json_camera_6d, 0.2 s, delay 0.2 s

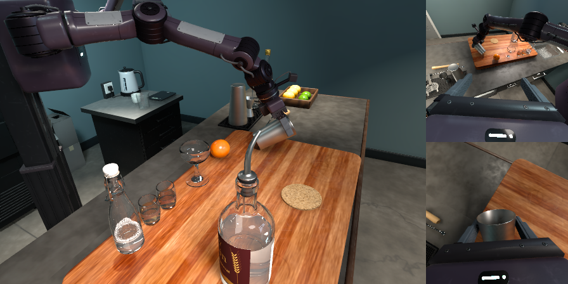R 242 -51 873, 51 75 42, 7 46 -89, 78. L -218 -471 1012, 46 82 -35, -82 23 -52, 110. Camera 495, -4 -88 -47
{"right": {"position": [0.242, -0.051, 0.873], "rotation": [0.859, -0.478, -0.183, 0.066, 0.458, -0.887], "gripper": 0.078}, "left": {"position": [-0.218, -0.471, 1.012], "rotation": [0.347, -0.524, -0.778, -0.819, 0.235, -0.523], "gripper": 0.110}}

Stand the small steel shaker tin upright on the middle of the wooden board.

{"right": {"position": [0.210, -0.081, 0.845], "rotation": [0.861, -0.475, -0.182, 0.065, 0.457, -0.887], "gripper": 0.076}, "left": {"position": [-0.218, -0.471, 1.012], "rotation": [0.346, -0.524, -0.779, -0.819, 0.236, -0.523], "gripper": 0.110}}
